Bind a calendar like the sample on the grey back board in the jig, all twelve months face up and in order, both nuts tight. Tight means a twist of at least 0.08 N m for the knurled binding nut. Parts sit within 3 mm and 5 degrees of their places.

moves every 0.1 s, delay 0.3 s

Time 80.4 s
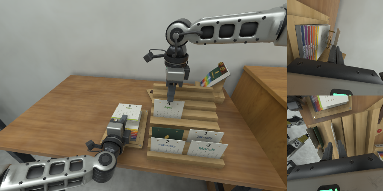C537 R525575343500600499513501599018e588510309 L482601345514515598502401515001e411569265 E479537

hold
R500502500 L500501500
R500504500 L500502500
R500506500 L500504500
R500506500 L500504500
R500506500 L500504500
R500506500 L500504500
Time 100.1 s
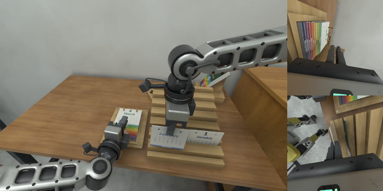C537 R521581311496600494515506599001e594514307 L484596339522509597504400508007e408566264 E479537

R499469506483507514500 L519467474520513499500e498496501
R498469507484508514500e509504492 L519467473520513499500e500494504
R498469508484508515500e507503494 L519467473521513498500e502494505
R498468508484507514500 L518468473520513498500e503493506
R499469508484507514500 L518469473520512499500e504491508
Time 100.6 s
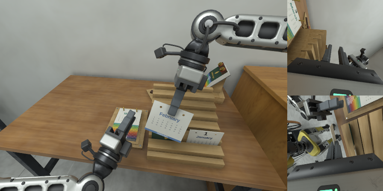C537 R520564314469589468521539590001e603519301 L493577325544473586500405470022e404565262 E479537

R498472509486508513500 L518472473518512499500
R498480506490506509500 L513480481513508500500
R499488503494503506500 L507488489508505500500
L503495495
R500499500
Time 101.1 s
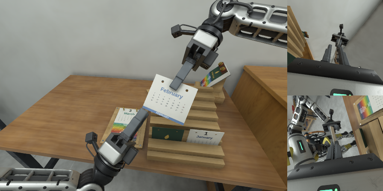C537 R519546318442565451518569570001e606521299 L503559311560445558487422439022e406560265 E479537

hold
hold
L503499500500497498500
L508499500499494495500
L512498501498492493500
